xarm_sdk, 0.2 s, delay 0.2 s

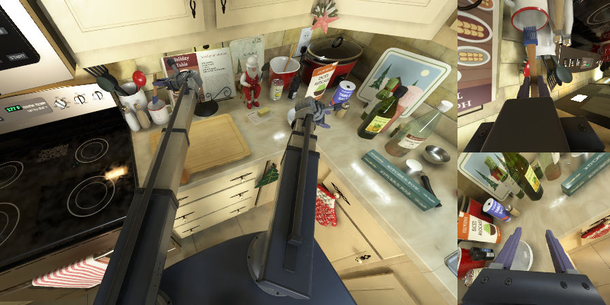R 442 -683 197, 7 -78 -62, -74 37 -56, 52. L 916 -28 265, 73 60 -33, -64 77 0, 16. Camera 29 -30 797, 55 -23 -80, -39 -92 0
right.set_servo_cartesian([441.9, -683.4, 196.6, -138.0, -33.8, -143.2])
right.set_gripper_position(553)
left.set_servo_cartesian([916.1, -27.5, 264.8, 179.7, 70.7, -140.8])
left.set_gripper_position(169)

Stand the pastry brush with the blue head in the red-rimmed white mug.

right.set_servo_cartesian([441.9, -683.5, 196.6, -138.0, -33.8, -143.2])
left.set_servo_cartesian([929.6, -16.2, 246.1, 180.1, 65.8, -140.4])
left.set_gripper_position(2)
